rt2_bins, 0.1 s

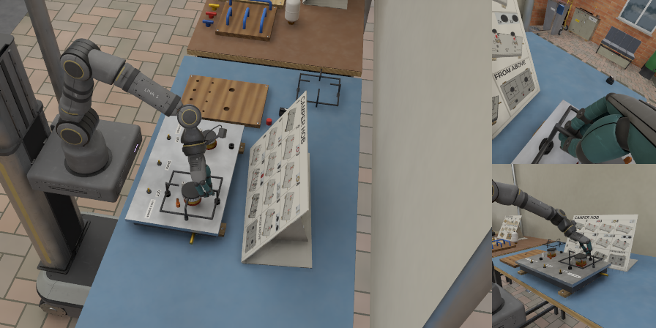R 496 -148 88, 34 0 -94, 1 -100 0, 0, tips 14 39 103, 20 44 105, 5 43 104. Base. Camera 713 -1008 1229, -9 65 -76, 98 17 3

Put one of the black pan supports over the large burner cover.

0 128 128 128 128 128 128 234 128 123 128 128 132 128 128 132 128 128 128 128
